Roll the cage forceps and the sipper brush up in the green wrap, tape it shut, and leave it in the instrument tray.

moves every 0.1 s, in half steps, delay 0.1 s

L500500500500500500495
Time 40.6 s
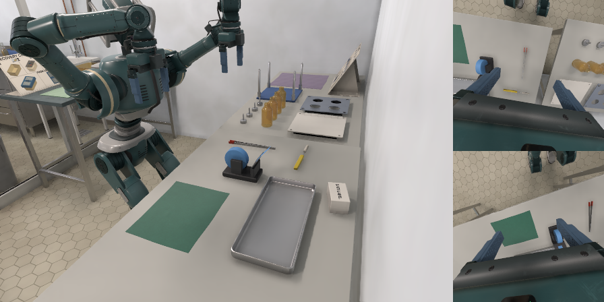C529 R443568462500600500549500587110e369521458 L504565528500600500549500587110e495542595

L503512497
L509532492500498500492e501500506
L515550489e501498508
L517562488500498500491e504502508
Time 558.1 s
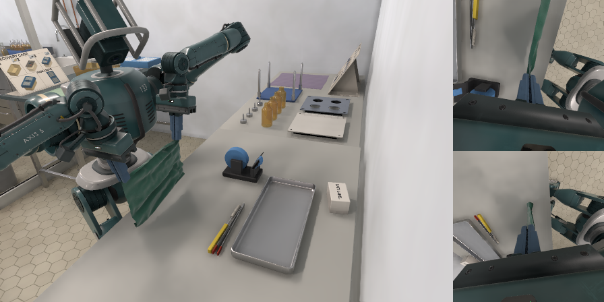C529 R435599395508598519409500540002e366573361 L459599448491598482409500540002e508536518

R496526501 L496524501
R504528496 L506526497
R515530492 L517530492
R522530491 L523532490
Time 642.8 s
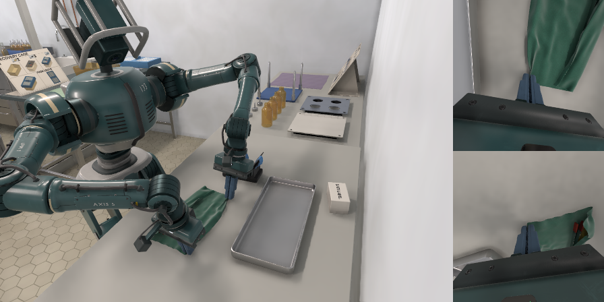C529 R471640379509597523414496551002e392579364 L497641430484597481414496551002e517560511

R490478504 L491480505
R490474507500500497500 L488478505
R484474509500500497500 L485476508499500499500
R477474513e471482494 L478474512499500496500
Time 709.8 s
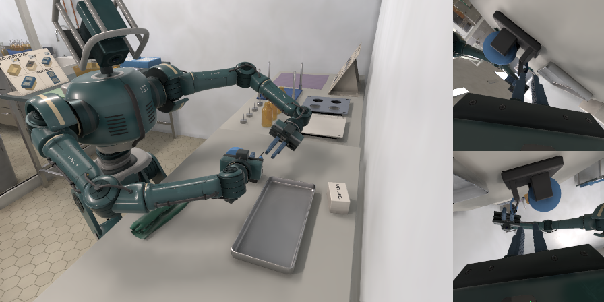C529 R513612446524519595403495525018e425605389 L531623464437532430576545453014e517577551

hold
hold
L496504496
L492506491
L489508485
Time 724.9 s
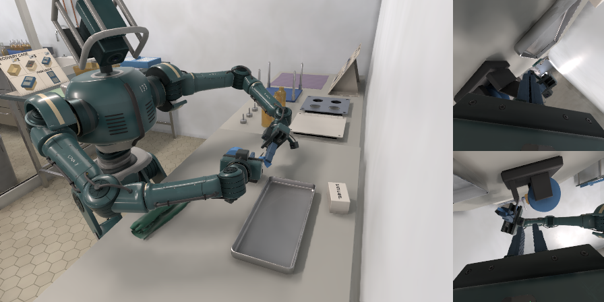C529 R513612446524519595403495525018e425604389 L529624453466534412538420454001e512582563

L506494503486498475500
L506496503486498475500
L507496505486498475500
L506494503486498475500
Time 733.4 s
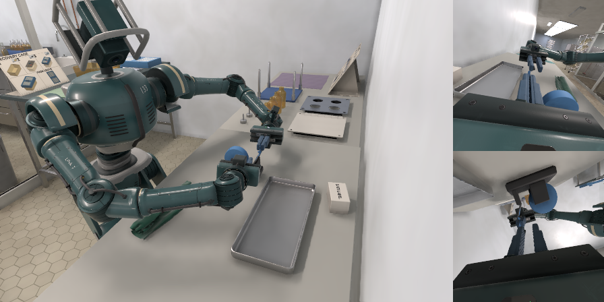C529 R511613440524519595403495525018e423605387 L523611456467495406406502533001e505594571

L493494504489506485500
L493494504489506485500
L493496501489506488500
L493496501489506488500
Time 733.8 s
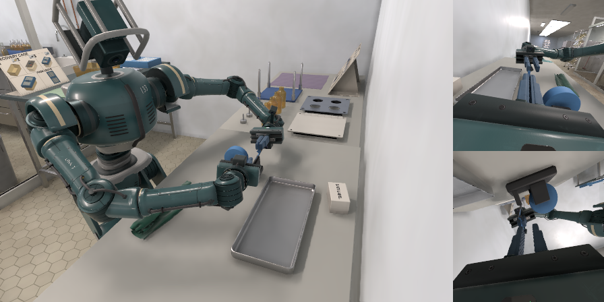C529 R511613440524519595403495525018e423605387 L522611457463491408408514536001e506595570

L491496502489506488500
L491496502489506488500
L493496504491506490500e505500493
L493496504491506490500e505498493
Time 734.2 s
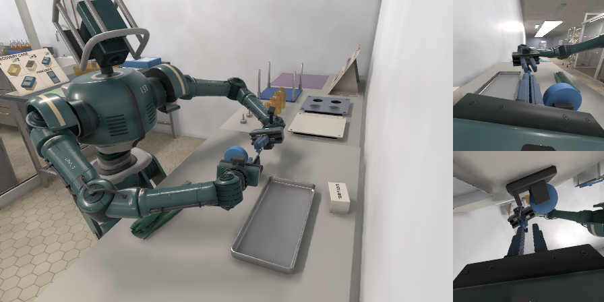C529 R511613440524519595403495525018e423605387 L520611458458488410411525539001e506596569

L491496502489506488500
L491498502489506488500
L491496502492504488500
L491496502492504488500
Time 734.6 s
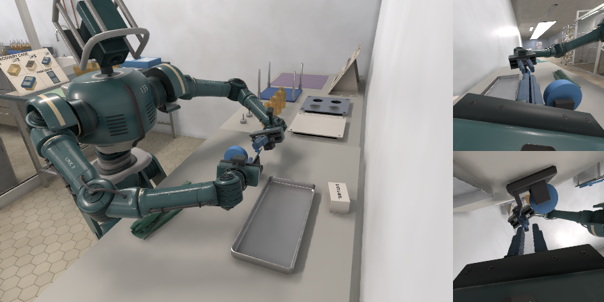C529 R511613440524519595403495525018e423605387 L519611458454486413415534540001e507597568

L490496504492504488500
L490498504493504490500
L489498502493504490500
L490498501493504490500
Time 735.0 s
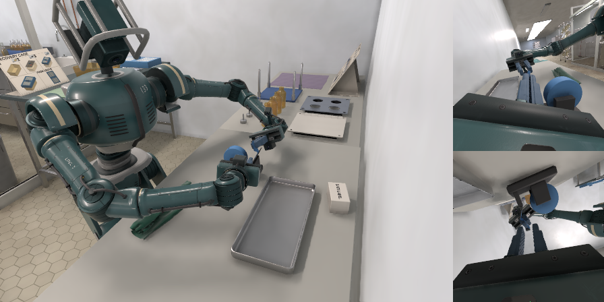C529 R511613440524519595403495525018e423605387 L518610459451486414419543540001e507598567

L493498501496502493500
hold
hold
hold
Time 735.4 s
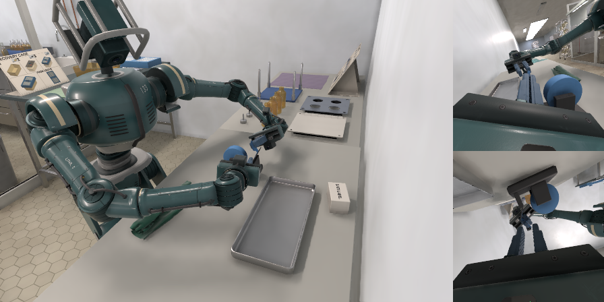C529 R511613440524519595403495525018e423605387 L517610459449486415421547539001e507598567

R499502501496500501504 L500500497504498507500
R499506501491502502500 L503500497509496513500
R500508500489504502500 L506500497513496518500
R500508500489504502500 L506500497513496518500
R500508500489504502500 L507500496512494519500
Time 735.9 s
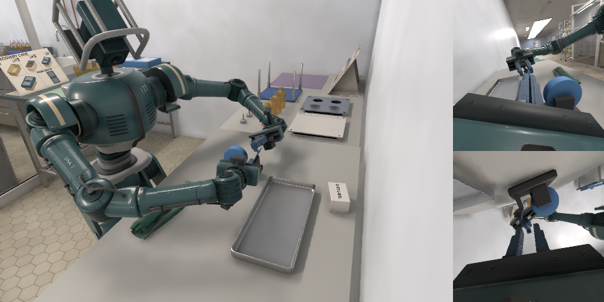C529 R511614440525525594404495527022e422604386 L519611458453488413416537540001e507597568

R499508501489502502500 L507500496512494519500
R500508503489504502500 L507500496513494518500
R501508501489504502505 L506500497512494519500
R501508501489504502500 L506500497512494519500
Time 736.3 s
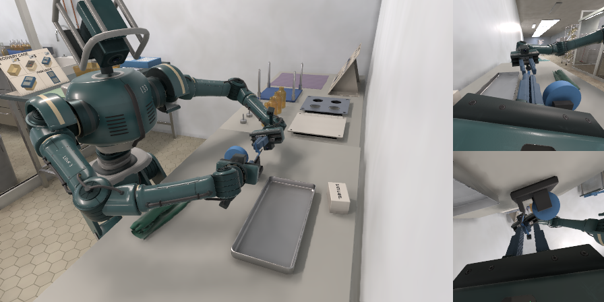C529 R511616440527534590405495530025e422602384 L521611457459490410410521539001e506596569

R501508501489502502500 L507500499512494519500
R500510503489502502500 L507500499512492519500
R500508503490504501500 L506500497512492519500
R500508500490504501500 L506500497510494517500
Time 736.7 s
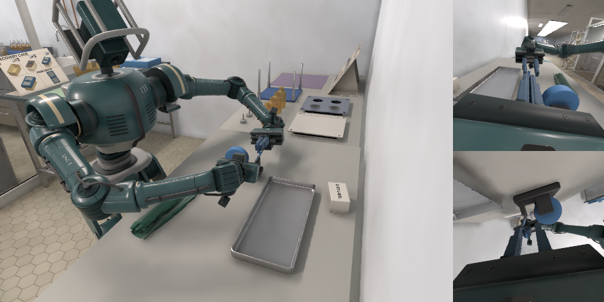C529 R512618441528541587405497532027e422600384 L522612457464493407407506535001e506595570

R500508500490504504500e499482493 L509500498510494517500
R500508500490504504500 L506500497509494519500
R499508501489504502505 L504500499508492520500
R499508501489504502500 L504500499508494520500
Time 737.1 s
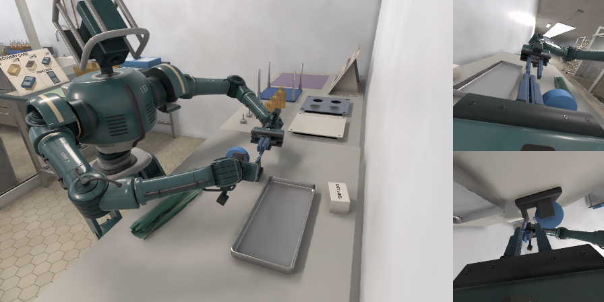C529 R512620441530548583406497535030e421597382 L524613456469495405405491531001e505594571

R500506500489504502500 L504500499509494522500
R500508500489502502500 L504500499509494522500
R499508501489502502500 L503500500508494520500
R500508503489504502500 L504502499509494519500
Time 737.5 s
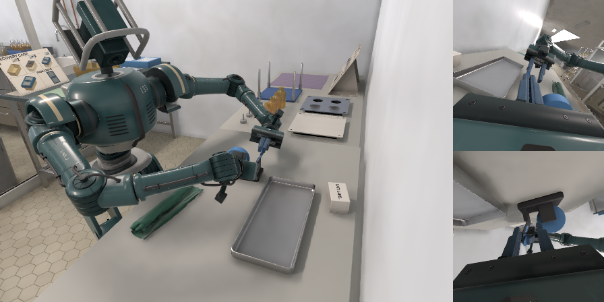C529 R512622441530554578407498537032e422595382 L525613456473496404406477527001e505593572

R500508500489504502500 L504502499510494520500
R501510499490504504500 L506504497509494522500
R501508499491504502500 L504504499506494519500
R501504501493502501500 L503502500505496512500
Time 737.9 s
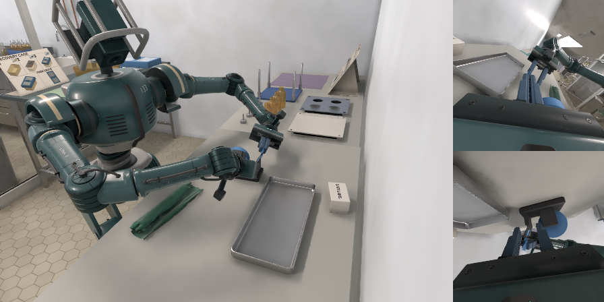C529 R512623441532560573408499540032e422592381 L526614455478498403410462521001e505592573

hold
R500500500
hold
R500500500500500500503
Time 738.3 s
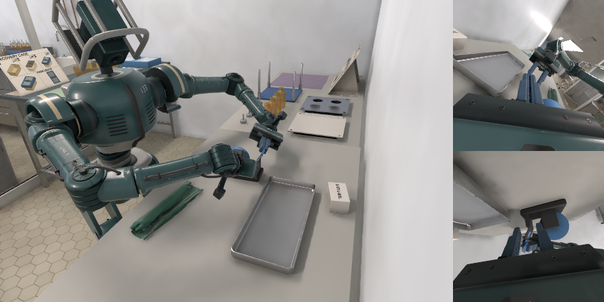C529 R512624441532562572409500540032e422592381 L526614455479499402411459520001e504592573

R504504507
R508510515500498500495
R510514517500496500500
R510514517
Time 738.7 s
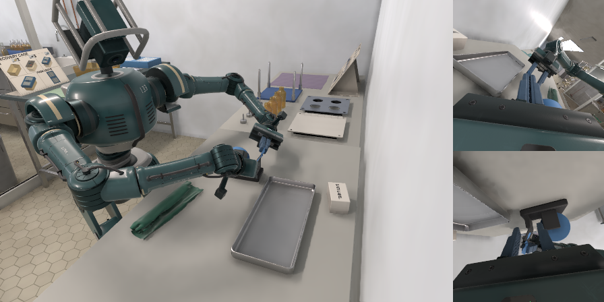C529 R513626443531562572408500539030e424593383 L526614455479499402411459520001e504592573

R510512517500498500496
R509514516500498500500
R509512516
R508512515
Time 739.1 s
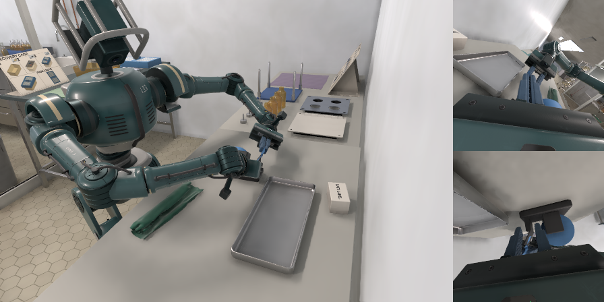C529 R515628446530562573407500538026e427594386 L526614455479499402411459520001e504592573

R508512517
R508514517
R506512516e509500510
R506512516e508498509
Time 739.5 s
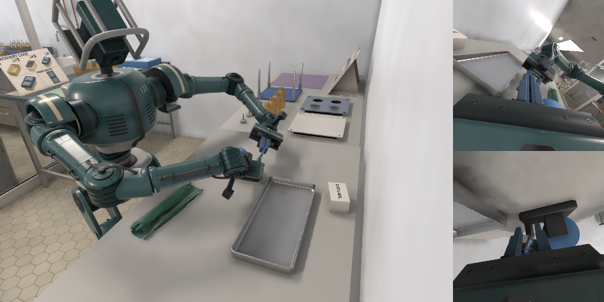C529 R517631450530562572407500538026e428595389 L526614455479499402411459520001e504592573

R506512516
R506512516
R504508510 L500500500
hold
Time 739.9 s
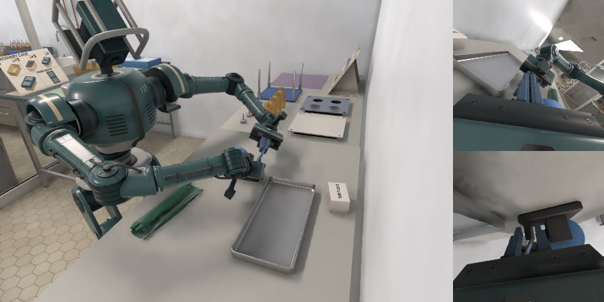C529 R518633453530562572407500538026e430596391 L526614455479499402411459520001e504592573

R500500500
hold
R501498499500500500497
R501500501
R503500503500500500496
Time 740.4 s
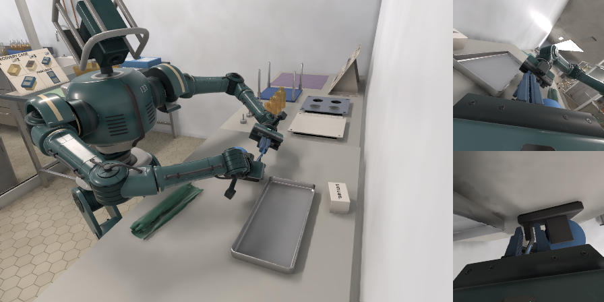C529 R518633453530562572407500538023e430596391 L526614455479499402411459520001e504592573

R503500503
R503500503
hold
R501500501
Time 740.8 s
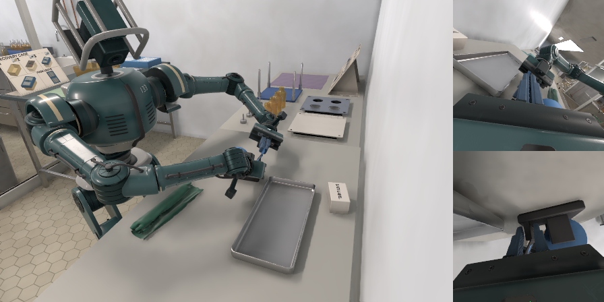C529 R519633454530562572407500538020e430596392 L526614455479499402411459520001e504592573

hold
hold
R500500500500500500480
hold
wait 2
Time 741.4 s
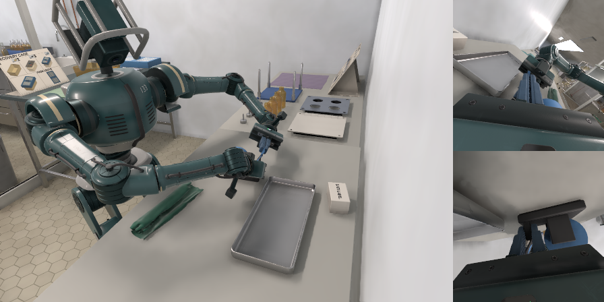C529 R519633454530562572407500538012e431596392 L526614455479499402411459520001e505592573

L500500500
R499500501
hold
hold
L500498500500500506500
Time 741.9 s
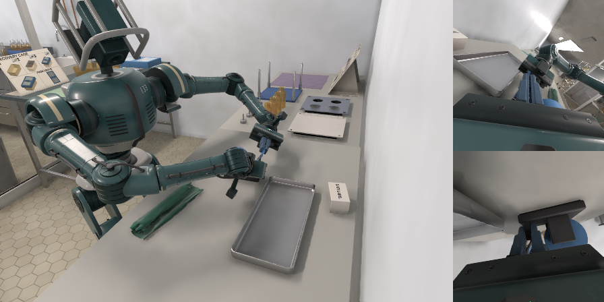C529 R519633453529562573407500537012e431596392 L526614455479499402411459520001e505592573

L501496499497500511500
L504496499495500513500
L503494500495500513500
L503494500495500513500
